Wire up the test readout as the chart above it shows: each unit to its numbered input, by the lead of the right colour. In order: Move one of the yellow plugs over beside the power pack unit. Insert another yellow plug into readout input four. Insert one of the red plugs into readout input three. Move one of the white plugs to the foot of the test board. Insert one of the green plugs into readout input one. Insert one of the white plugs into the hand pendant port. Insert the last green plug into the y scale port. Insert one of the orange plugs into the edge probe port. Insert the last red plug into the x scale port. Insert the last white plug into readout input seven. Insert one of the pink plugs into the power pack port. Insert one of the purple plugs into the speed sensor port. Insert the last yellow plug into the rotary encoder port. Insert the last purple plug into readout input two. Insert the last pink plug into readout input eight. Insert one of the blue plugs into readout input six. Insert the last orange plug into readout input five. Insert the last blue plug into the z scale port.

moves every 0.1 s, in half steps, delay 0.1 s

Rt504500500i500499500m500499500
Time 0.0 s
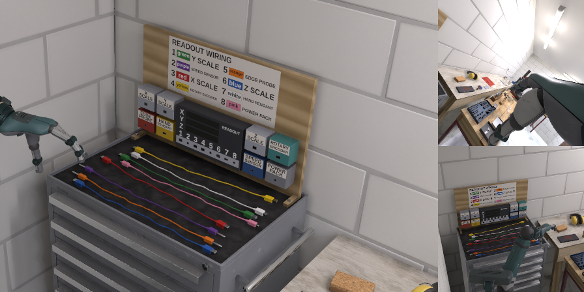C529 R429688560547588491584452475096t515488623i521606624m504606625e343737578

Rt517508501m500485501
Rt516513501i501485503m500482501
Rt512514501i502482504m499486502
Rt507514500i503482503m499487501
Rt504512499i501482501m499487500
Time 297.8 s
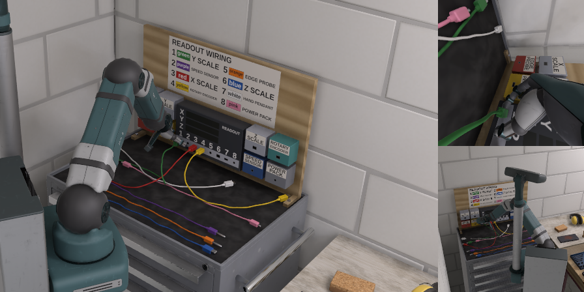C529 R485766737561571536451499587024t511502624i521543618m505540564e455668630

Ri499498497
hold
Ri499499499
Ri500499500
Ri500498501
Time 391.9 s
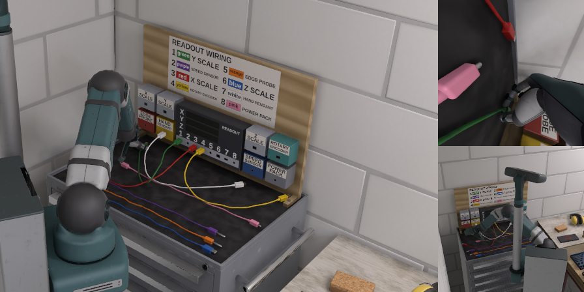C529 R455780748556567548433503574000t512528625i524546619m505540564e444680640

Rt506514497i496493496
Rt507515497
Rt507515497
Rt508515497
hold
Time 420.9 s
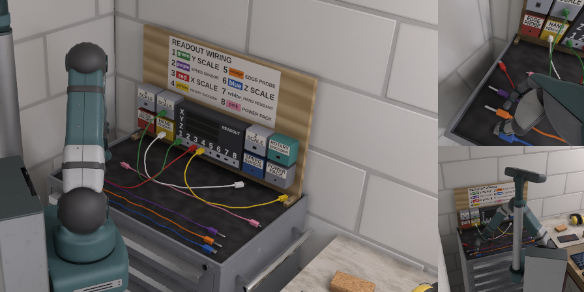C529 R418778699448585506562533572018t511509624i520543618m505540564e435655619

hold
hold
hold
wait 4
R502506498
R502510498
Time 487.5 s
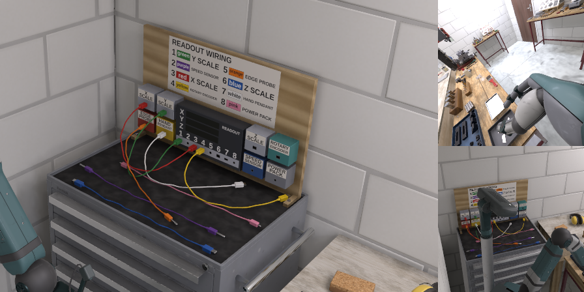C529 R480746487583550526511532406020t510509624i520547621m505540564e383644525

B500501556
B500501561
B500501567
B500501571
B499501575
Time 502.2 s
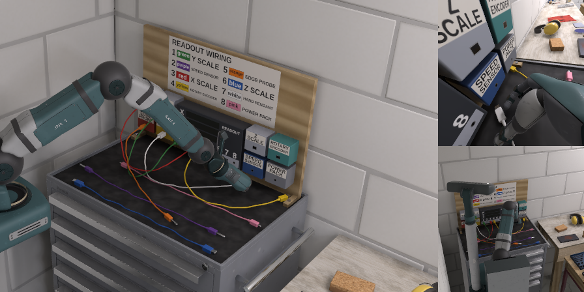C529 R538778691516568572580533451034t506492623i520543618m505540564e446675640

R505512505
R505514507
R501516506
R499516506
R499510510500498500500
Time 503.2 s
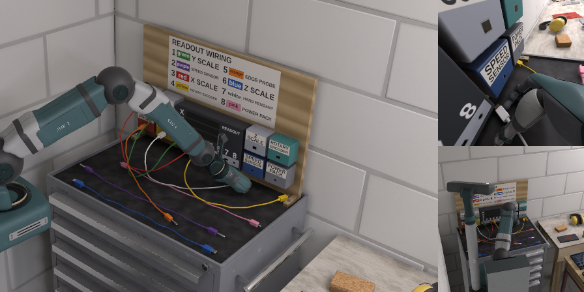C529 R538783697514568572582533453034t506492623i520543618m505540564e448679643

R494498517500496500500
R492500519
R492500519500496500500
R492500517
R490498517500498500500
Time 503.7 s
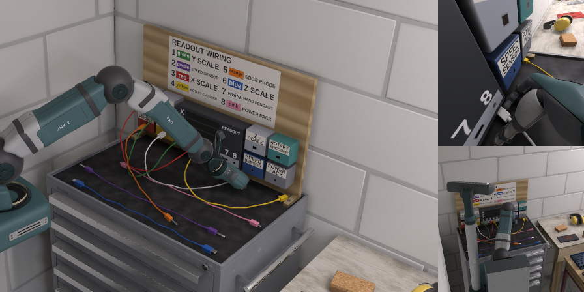C529 R536783702511568572583533456034t506492623i520543618m505540564e447679645

R490498517500498500500
R492500513500498500500
R493500509500498500500
hold
hold
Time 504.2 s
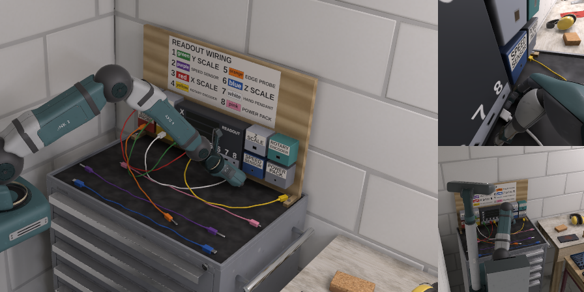C529 R534782705510568573584533457034t506492623i520543618m505540564e446679647

hold
hold
R498500498
R497500496
R495500495
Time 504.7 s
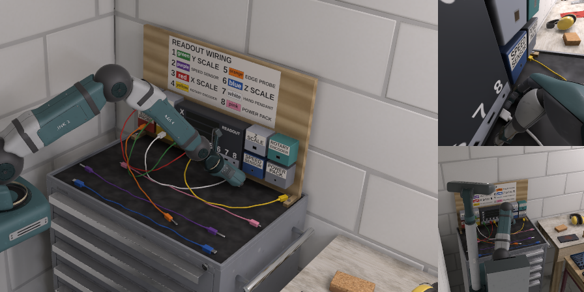C529 R533782705510568573584533457034t506492623i520543618m505540564e446679646

R495502495
R495502495
R495500495
hold
hold
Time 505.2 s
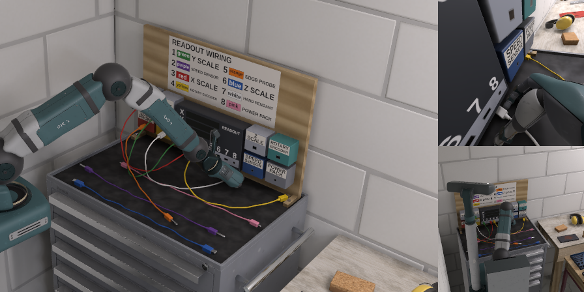C529 R532783704510568572584533457034t506492623i520543618m505540564e445678646

hold
hold
R502500500
R504500502
hold
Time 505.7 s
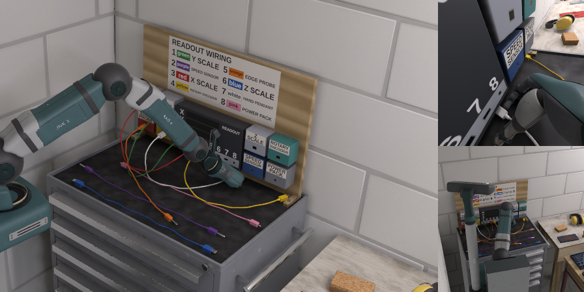C529 R533783704510568572584533457034t506492623i520543618m505540564e446678646

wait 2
R500500500t502506501
Rt502511502
Rt502511502
Rt502511501
Rt502510500
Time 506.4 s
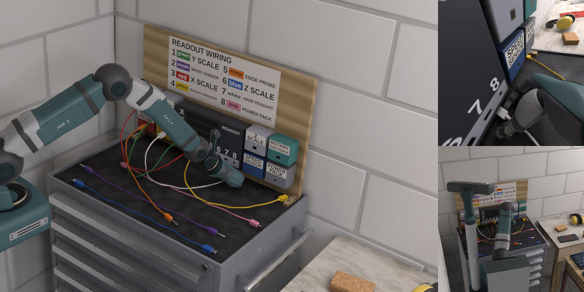C529 R533783704510568573584533457020t509506625i520543618m505540564e446678646

Rt502509499
Rt502509499
Rt501507499
hold
Rt502505499
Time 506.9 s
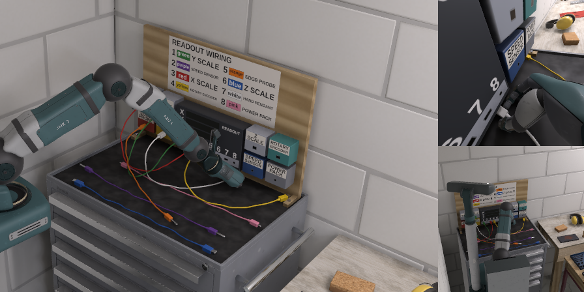C529 R533783704510568573584533457011t511516624i520544618m505540564e446678646

Ri500499499
Rt503504500i500498498
Rt504508501i499496498
Rt502505502i499495498
hold
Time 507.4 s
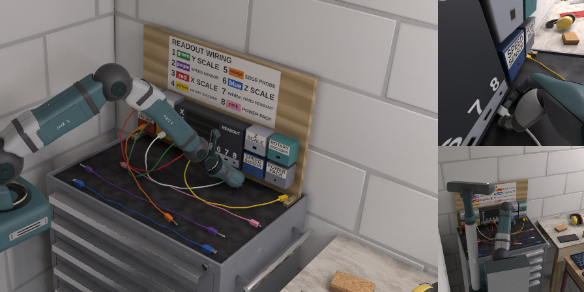C529 R533783704510568573584533457010t513517625i519544618m505540564e446678646

Rt501508501i500494497
Rt502510500
Ri501494496
hold
hold
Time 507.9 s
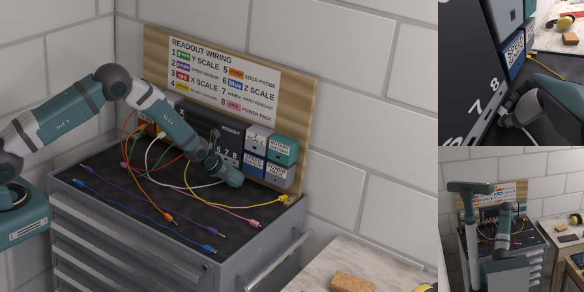C529 R533783704510568573584533457009t513517627i519543618m505540564e446678646

hold
hold
R497498496
R493496491
R490494487
R486492484500502500500
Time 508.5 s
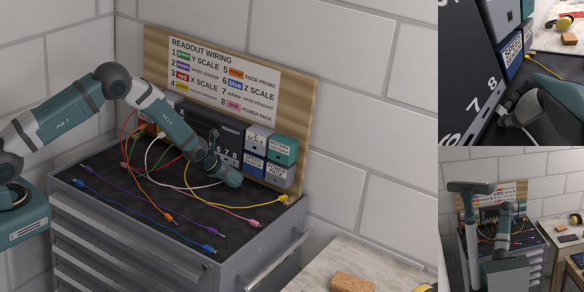C529 R531782702511568572584533457009t513518627i519543618m505540564e445676645

R484492484
R482490484
R480490485
R481490488
R485492490
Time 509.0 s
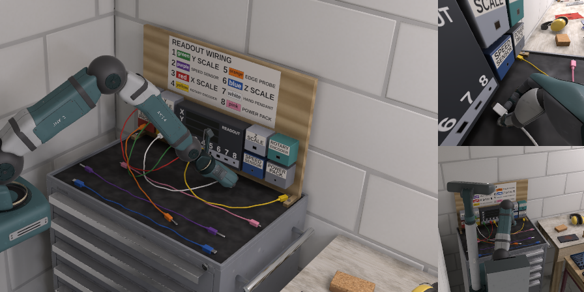C529 R526779698511568572583533456009t513518627i519543618m505540564e442671643

R489494493
hold
hold
hold
R496496498
R492490497
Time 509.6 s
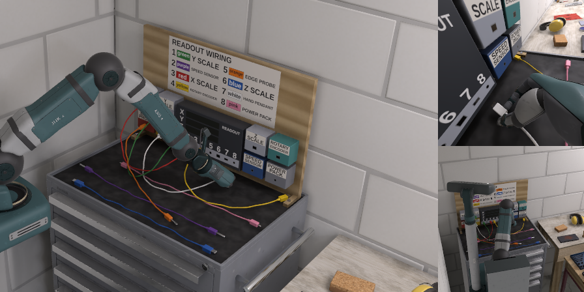C529 R525779697511568572583533456009t513518627i519543618m505540564e441669642

R490484497
R490480497500500498500
R490478499500498498500
R492476501
R494474503500498500500
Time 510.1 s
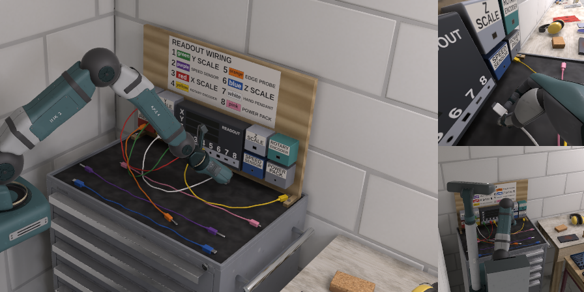C529 R522773696511568572584532457009t513518627i519543618m505540564e438665641

R495474505500498500500
R495474507500498500500
R495478507500496498500
R499484508
R503494508500498500500
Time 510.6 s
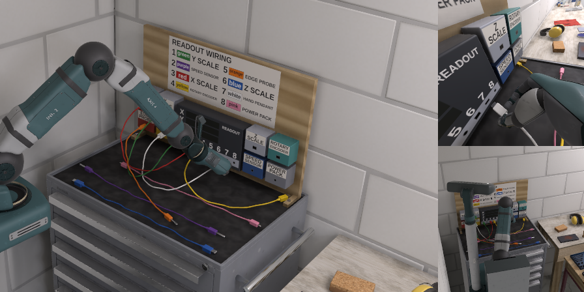C529 R521767698511568572585531458009t513518627i519543618m505540564e435662640

R505498507
hold
R500500500
hold
hold
R502500502
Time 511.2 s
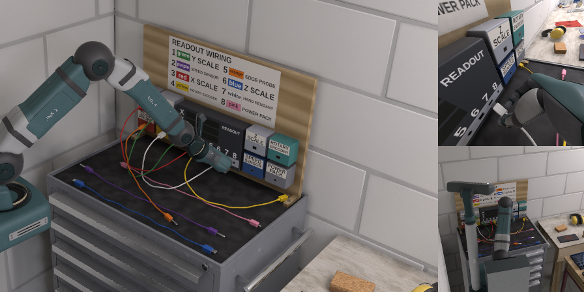C529 R522767699510568572585531458009t513518627i519543618m505540564e435662641

R504500502
R503500504
R503500504
R503500504
R504500502
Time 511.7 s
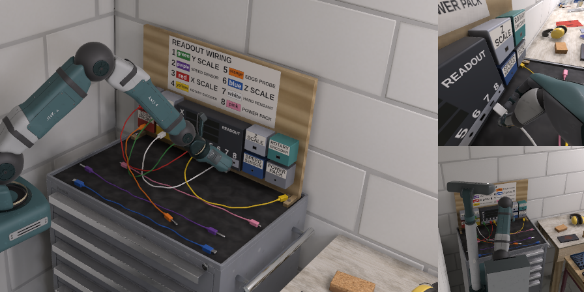C529 R523767700510568572585531459009t513518627i519543618m505540564e436663641

R504500502
R504500502
R504500502
hold
R504500500
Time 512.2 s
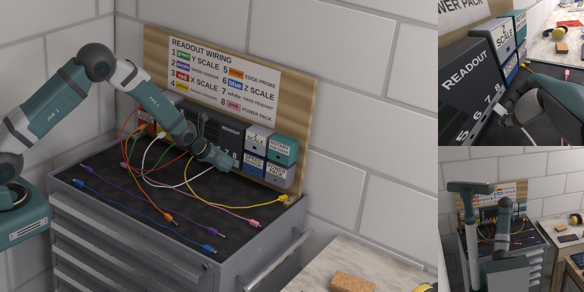C529 R523767700510568572585531459009t513518627i519543618m505540564e436664641

R506500501
R506500501
R506500501
R506500501
R506500501
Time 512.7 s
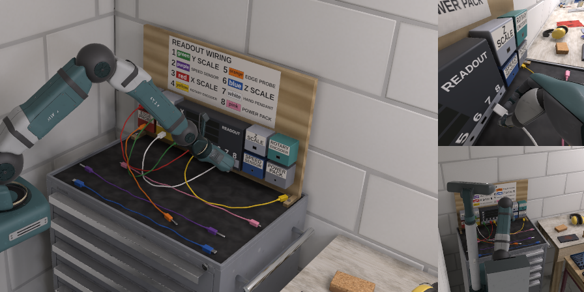C529 R524767700510568572585531459009t511518626i519543617m505540564e437664642

hold
hold
hold
R506500503i501501500
Ri501501501
R508500501
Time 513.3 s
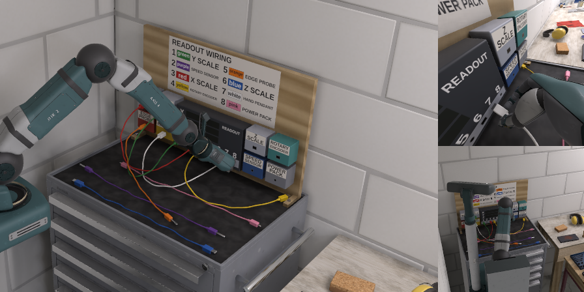C529 R524767701510568572586531459008t511519626i520544618m505540564e437664642

R508500501
R508502503i500497499
R505500505i500494497
hold
R504500502
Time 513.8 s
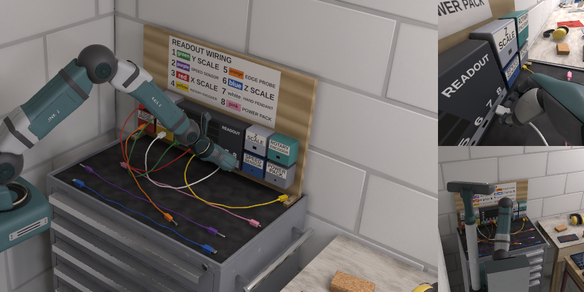C529 R526767701510568572585531459005t512522626i520545619m505540564e437665642

R503500504
R503500504
R503500504
hold
hold
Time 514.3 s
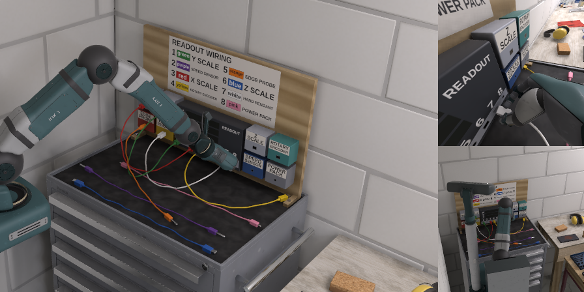C529 R526767702510568572585531459005t512522626i521544619m505540564e437665642

Ri500499499
Ri499498498
Ri499497497
R500500502i499496497
Ri500494496
Ri500492496
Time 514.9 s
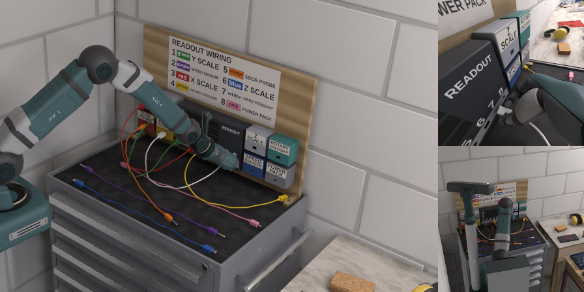C529 R526767702510568573586531459006t512522626i519545618m505540564e437665642

Rt505522497i501489493
Rt505523497i499487491
Rt505525495i497487490
Rt506528493i498486490
Rt506529493i498486490
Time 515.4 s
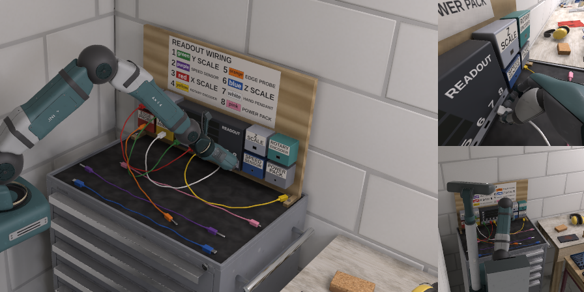C529 R526767702510568573585531459003t512525627i521546619m505540564e437665642

Ri498486491
hold
hold
hold
hold
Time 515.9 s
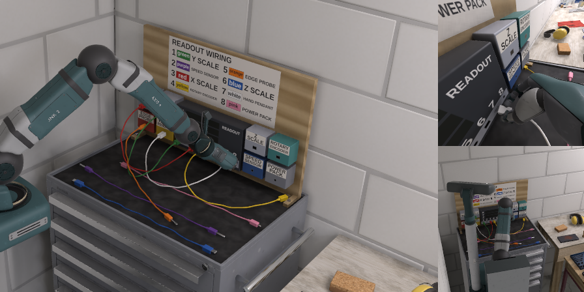C529 R526766702510568573586531459002t511527626i521547619m505540564e437665642

R502504502
R501504504
R501502508
hold
R503502508
R503502508500500500500
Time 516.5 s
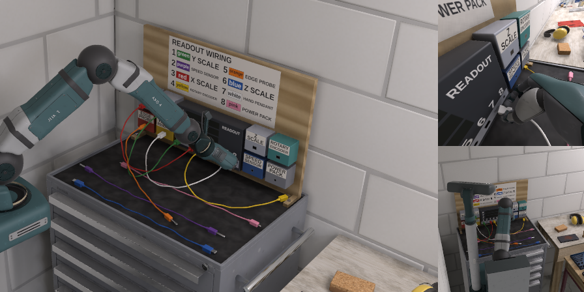C529 R526766702510568573585532459002t510527626i521547619m505540564e437665642

hold
R503504508
hold
R503502506
hold
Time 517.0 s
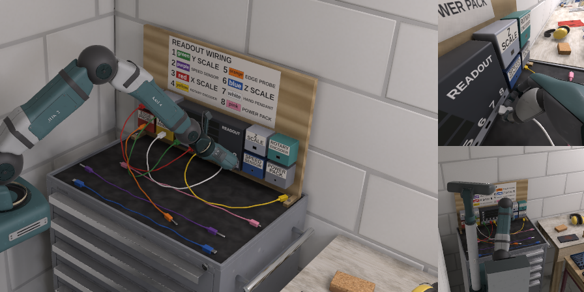C529 R526766702510568573585532459001t510528626i521548620m505540564e437665642

hold
R501504508502502502500
R501504508504504502500
R499504508506508503500
R499504508509510505500
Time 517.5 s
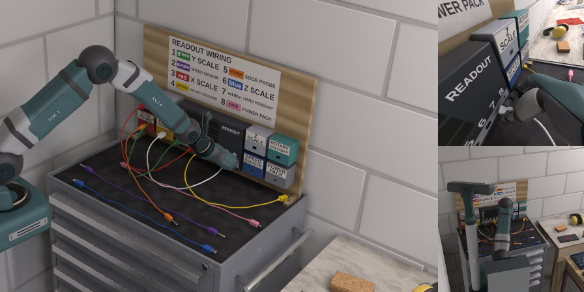C529 R526766702512565575583535456001t509529626i521548620m505540564e437665642

R497506508509510505500
R497506508509510505500
R497506508509512507500
R495506507509512507500
R495506507507508505500
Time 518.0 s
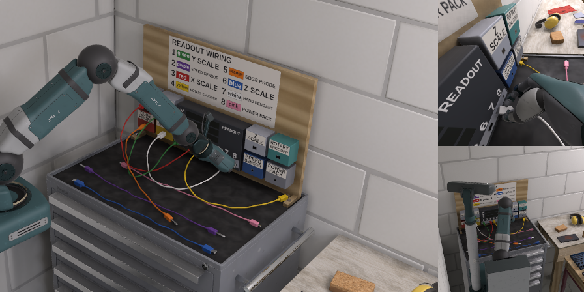C529 R526767702517559579576543451000t508530626i521549620m505540564e437665642

R497506508506506503500
hold
R497504508500500502500
hold
hold
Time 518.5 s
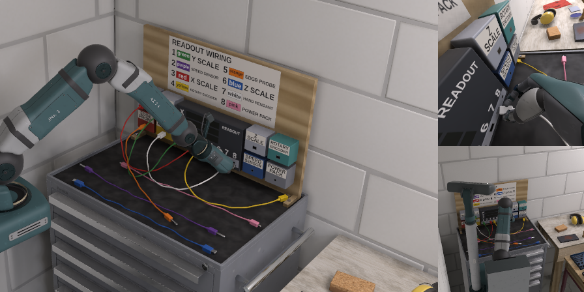C529 R526767702518558579575545451000t507530626i521549620m505540564e437665643

Rt508508499i500496498
Rt507508499i500497499
hold
R499502508
R499502508t507508499
hold
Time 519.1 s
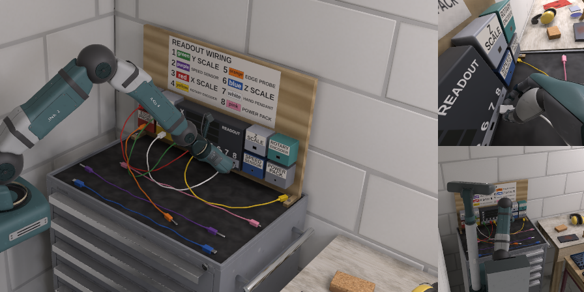C529 R525767703518558579575545451000t508531626i522551621m505540564e437665643

R499502508
hold
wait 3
Rt509515497
R499500508t511516497
Rt512516496
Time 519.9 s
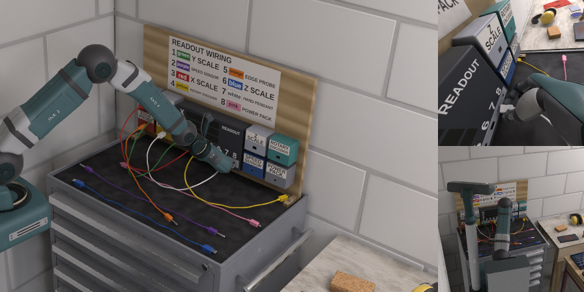C529 R525767703518558580575545451000t509533626i522553622m505540564e437665643

R499502508t512516496
R501502510t512516496
R501502510t512517495
R501502510500500500500
hold
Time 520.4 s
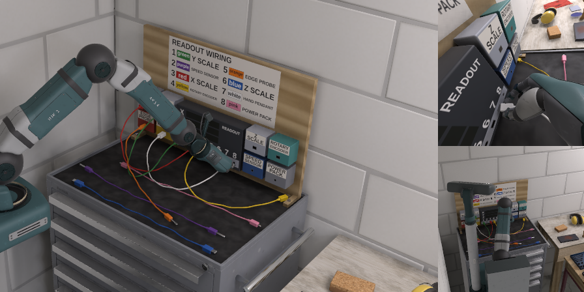C529 R524766703517558580575545451000t511535625i522555623m505540564e436664643

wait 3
R501502508t507507499i499495498
R501502506
R501502504
Rt507507499
R500500504
R500500502i499496499
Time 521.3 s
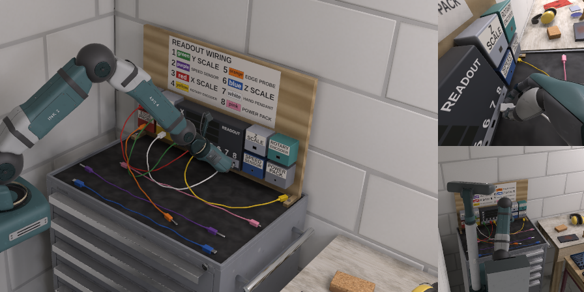C529 R524766703518558580575545451000t510534626i522555622m505540564e436664643

R500502502
R498502500
hold
R498502498
hold
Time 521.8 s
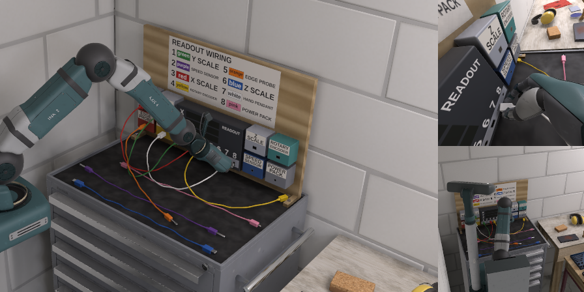C529 R524766703518558580575545451000t512534626i522555623m505540564e436664642

R496502498
hold
R498500498
hold
hold
hold
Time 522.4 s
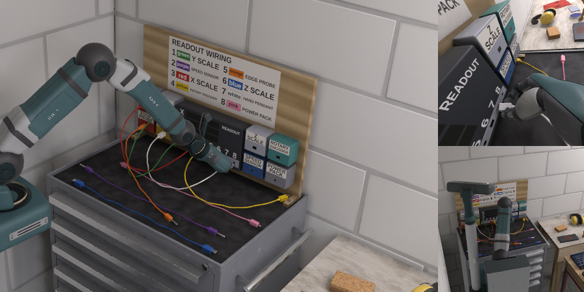C529 R524766703518558579575545451000t513533626i522556623m505540564e436664642

Rt503498500i500502500
Rt504497500
hold
Rt503497500i499502500
Rt502495500
Rt501494501i500502500
R500500500t499494500i501500499
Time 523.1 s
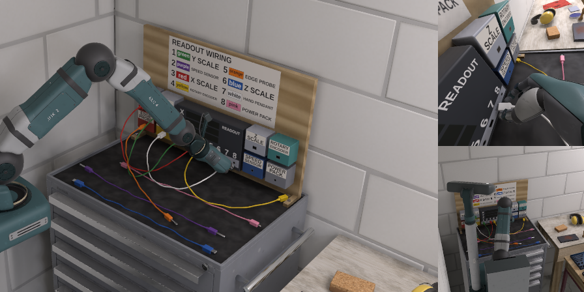C529 R524766702518558579575545451009t517526626i521560623m505540564e436664642

Rt498496500i500498500
Rt498499499
Rt499499499
Rt499499499i500498500
Rt499497499
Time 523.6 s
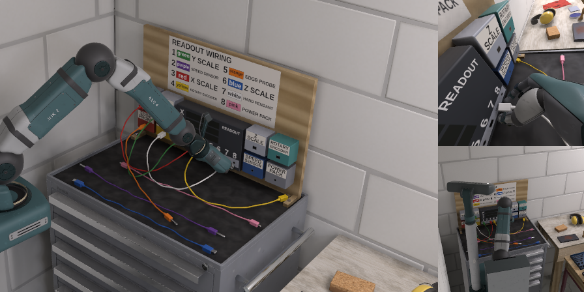C529 R524766702518558579575545451012t515522626i522558624m505540564e436664642

Rt499493499i499495500
R500500498500500500500t499493499i499495500
R501500494i499495499
R501502492i499496500
R499502488500500498500i500499501
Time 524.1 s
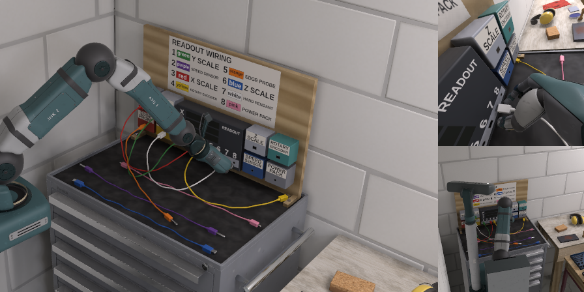C529 R524766701518558579574545450017t514515624i521554624m505540564e436664642

R498504486i501502501
R498504488498500498500i501504501
R499504488t500501500
R499504488498500498500
R499504490500500498500
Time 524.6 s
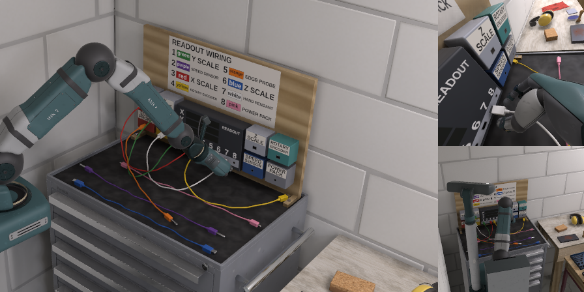C529 R524768698519559579575543450019t514515624i521557625m505540564e436663641

R499504494500500498500
Rt500501500
hold
hold
Rt501511501i499491496
hold
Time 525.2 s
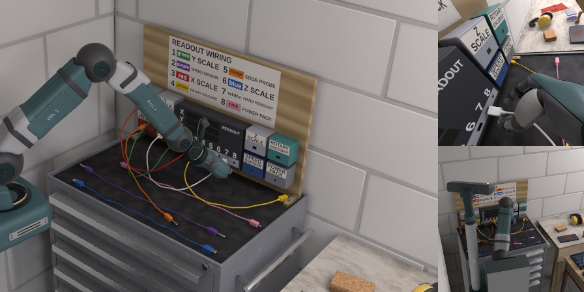C529 R523768697520558579576542450017t514516624i521557625m505540564e436663641

Rt501512500i499492496
Rt502514499i500495497
Rt502515498i500496497
Rt503516497i500496497
R502500498t504518496i500495496
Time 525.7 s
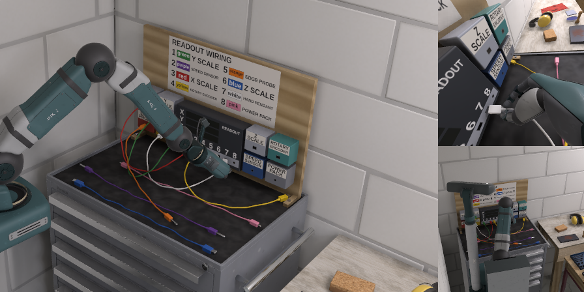C529 R523768697520558579576542450000t514532625i521547620m505540564e436663641

Rt505518495i499491495
Ri499490494
Rt505514495
Rt506512495
Rt506510495
